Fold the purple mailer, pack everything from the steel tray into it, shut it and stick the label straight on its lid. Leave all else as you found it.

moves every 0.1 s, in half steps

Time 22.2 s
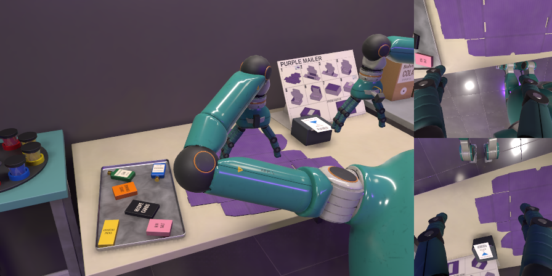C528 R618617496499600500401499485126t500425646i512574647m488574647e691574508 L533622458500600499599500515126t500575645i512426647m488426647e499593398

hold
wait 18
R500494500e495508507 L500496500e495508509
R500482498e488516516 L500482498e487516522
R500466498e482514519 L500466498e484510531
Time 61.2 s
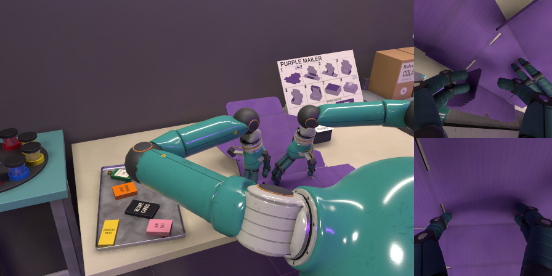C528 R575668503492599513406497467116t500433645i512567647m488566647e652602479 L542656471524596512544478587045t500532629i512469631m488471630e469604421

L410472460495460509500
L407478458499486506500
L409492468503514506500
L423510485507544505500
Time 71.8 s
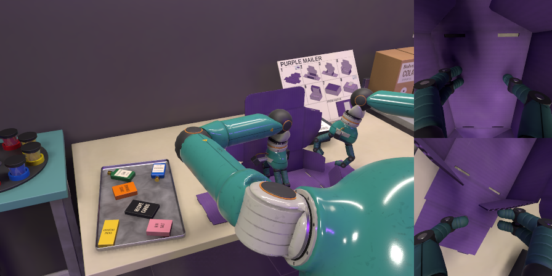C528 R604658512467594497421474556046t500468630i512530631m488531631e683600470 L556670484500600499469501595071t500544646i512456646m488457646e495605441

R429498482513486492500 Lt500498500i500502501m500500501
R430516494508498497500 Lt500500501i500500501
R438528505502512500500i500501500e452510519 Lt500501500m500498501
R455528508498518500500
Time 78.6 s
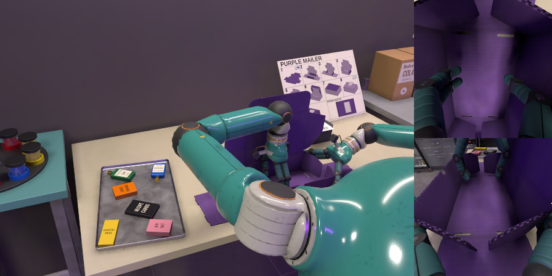C528 R589663498418547468463499593126t500404630i512598631m488596634e688619464 L554660484501600500464500593075t500547646i512454647m488454646e493600441

Rt500503502i500499500m500498501 L478410489502506500500t500489499i500508500m500509500
Rt500503502i500498501m500498501 L468426484506520499500t500495495i500505495m500505495e467452478
Rt500503502i500498501m500498501 L452450474512538498500t500495500i500505500m500504500
Rt500503502 L441470466516552498500t500491498i500508499m500507498
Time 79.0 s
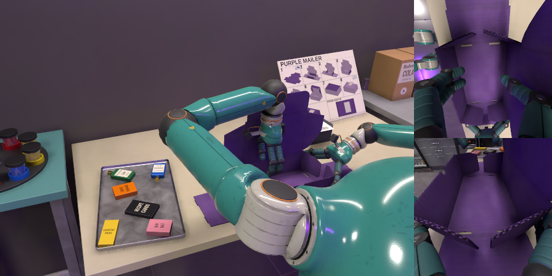C528 R589662498418547468463499593126t500406632i512596632m488593635e688619464 L547644480502600505478495597062t500540643i512460644m488461644e485591435

Rt500503502m500498500 L436480462518560496500t500499495i500502494m500502494
L434484463520564495500t500501493
Rt500503502m500499500 L430488461520566495500t500503493i500498493m500499493
Rt500503503i500499501m500497502 L428506464516568498500t500500495i500501493m500501493
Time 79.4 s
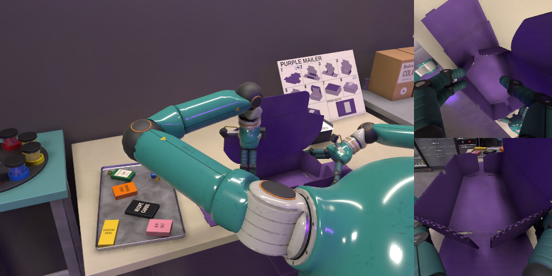C528 R589662498418547468463499593126t500407633i512596633m488591635e688619464 L533640472511598518524480595057t500537637i512464638m488464638e467590418

Rm500496503 L429530468512570498500i500503494m500503494
Rt500502502 L427552472508572499500t500499498i500504494m500503495
Rt500504502i500497501m500494503 L428566476504574501500t500499498i500502497
Rt500505503i500496502m500493504 L428576478505574503500t500498496i500502498m500502498e474512441
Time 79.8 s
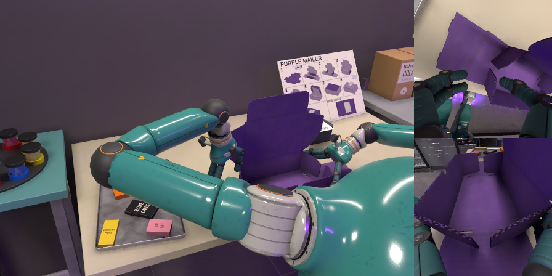C528 R589662498418547468463499593126t500408634i512595633m488590636e688619464 L518650466521597516568474568051t500536633i512468631m488468631e456594401

Rm500492504 L428578478505574503500t500497496
Rt500505503m500491505 L443560482504558501500t500497501i500503499m500502499
L472528490502528500500t500494501i500506499m500506499
Rt500503502i500493504 L494506499500508502500t500500501i500501500m500501500
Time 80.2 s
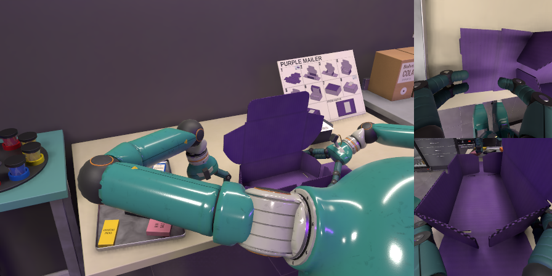C528 R589662498418547468463499593126t500410635i512593634m488587638e688619464 L507662462525596510589473536044t500532632i512471630m488470630e453596393

Ri500493504 Lt500500498i500498501m500499501
Rm500494503 Lm500497501
Rt500503502i500497502 L495516497499498504500t500499498i500499500m500499500
L488546490495498511500
